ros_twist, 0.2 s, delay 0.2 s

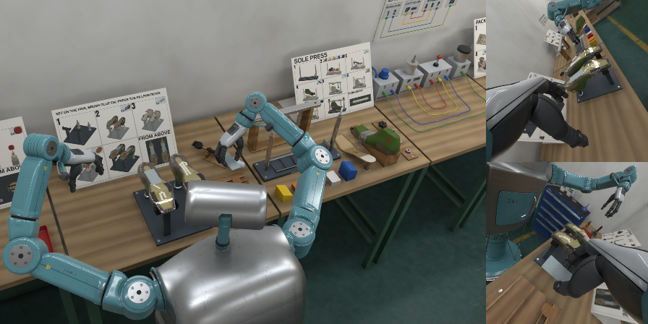R 501 -222 212, -12 0 -99, -9 100 1, 32, tips 17 24 124, 21 71 125, 4 71 125. L 514 259 293, 0 0 -100, -42 91 0, 85, tips 15 3 125, 21 -97 125, 4 -97 125. Base. Camera -572 400 1433, 60 -38 -70, -45 -89 9

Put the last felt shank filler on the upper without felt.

right_twist: {linear: {x: 0.061, y: 0.139, z: 0.011}, angular: {x: -0.01, y: 0.12, z: -0.08}}
right_gripper: {position: 0.017}
right_thumb: {thumb_x: 0.000, thumb_y: 0.000, thumb_z: 0.000}
right_index: {index_x: 0.000, index_y: 0.000, index_z: 0.000}
right_middle: {middle_x: 0.000, middle_y: 0.000, middle_z: 0.000}
left_twist: {linear: {x: 0.000, y: 0.000, z: 0.000}, angular: {x: 0.00, y: 0.00, z: 0.00}}
left_gripper: {position: 0.085}
left_thumb: {thumb_x: 0.000, thumb_y: 0.000, thumb_z: 0.000}
left_index: {index_x: 0.000, index_y: 0.000, index_z: 0.000}
left_middle: {middle_x: 0.000, middle_y: 0.000, middle_z: 0.000}
cmd_vel: {linear: {x: 0.000, y: 0.000}, angular: {z: 0.00}}
